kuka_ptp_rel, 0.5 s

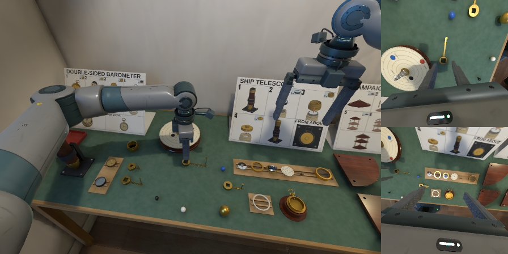R joints 102 43 -83 102 -78 102 -119, 591 -238 304, 0 0 -100, 0 -100 0, 128. L joints 81 30 -89 103 82 -89 -2, 586 111 84, -1 0 -100, -97 -26 1, 46. Torso joints 681. Base. Head 10 42. Camera 139 13 632, 73 13 -67, 17 -99 0

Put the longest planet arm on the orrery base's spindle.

L: PTP_REL {A1 -0.45, A2 -0.01, A3 -0.16, A4 -0.34, A5 -0.44, A6 0.33, A7 -0.29}
